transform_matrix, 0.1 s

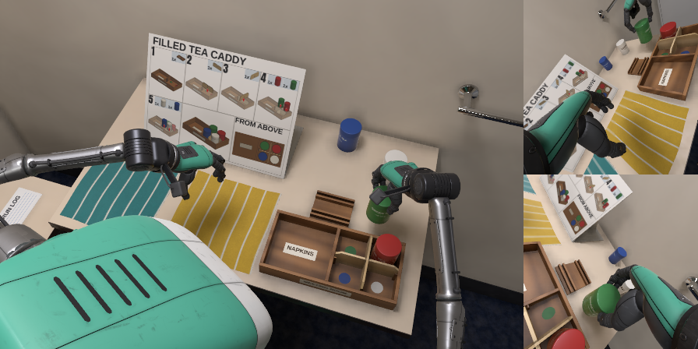R 608 -141 151, 1 0 -100, 72 69 0, 51, tips 15 13 124, 24 80 126, 6 78 126, -10 42 56, -22 41 51. L 410 220 183, 1 0 -100, -93 38 0, 70, tips 15 -4 125, 24 -89 125, 6 -89 126, -10 -41 66, -22 -39 60. Base. Camera -27 -194 1072, 49 29 -82, 51 -86 0
right matrix: -0.691 0.723 0.006 0.608 0.723 0.691 0.000 -0.141 -0.004 0.004 -1.000 0.151; gripper: 0.051; thumb: 0.015 0.013 0.124; index: 0.024 0.080 0.126; middle: 0.006 0.078 0.126; ring: -0.010 0.042 0.056; little: -0.022 0.041 0.051
left matrix: -0.376 -0.926 0.005 0.410 -0.926 0.376 0.001 0.220 -0.003 -0.004 -1.000 0.183; gripper: 0.070; thumb: 0.015 -0.004 0.125; index: 0.024 -0.089 0.125; middle: 0.006 -0.089 0.126; ring: -0.010 -0.041 0.066; little: -0.022 -0.039 0.060
base: 0.000 0.000 0.000

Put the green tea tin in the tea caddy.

right matrix: -0.763 0.647 -0.005 0.576 0.647 0.763 -0.002 -0.130 0.003 -0.005 -1.000 0.153; gripper: 0.037; thumb: 0.016 0.026 0.123; index: 0.023 0.073 0.125; middle: 0.006 0.071 0.124; ring: -0.011 0.042 0.056; little: -0.022 0.042 0.051
left matrix: -0.376 -0.927 0.005 0.410 -0.927 0.376 0.001 0.220 -0.003 -0.005 -1.000 0.183; index: 0.024 -0.088 0.125; ring: -0.010 -0.041 0.065; little: -0.021 -0.039 0.060
